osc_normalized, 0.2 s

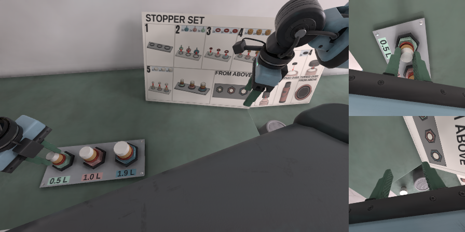R 377 -349 119, 0 0 -100, 78 -63 0, 60. L 405 262 70, 1 0 -100, 76 -65 1, 25. Base. Camera 177 -24 455, 51 -18 -84, -34 -94 0

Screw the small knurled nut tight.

[0.000, 0.000, 0.000, 0.000, 0.000, 0.000, -0.09, 0.000, 0.000, 0.000, 0.000, -0.003, -0.613, 0.72, 0.000, 0.000, 0.000]
